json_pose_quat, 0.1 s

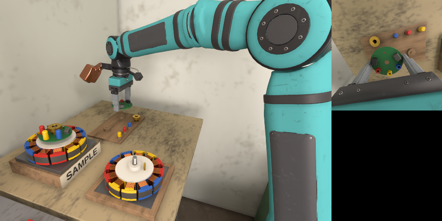R 760 -157 89, 0 0 -100, -29 96 0, 83. Base. Camera 215 364 408, 49 -77 -42, -83 -56 6
{"arm": {"position": [0.760, -0.157, 0.089], "rotation": [0.000, 0.145, -0.989, 0.001], "gripper": 0.083}, "base": [0.000, 0.000, 0.000]}

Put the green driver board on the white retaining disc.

{"arm": {"position": [0.711, -0.117, 0.102], "rotation": [0.001, 0.145, -0.989, 0.000], "gripper": 0.073}}
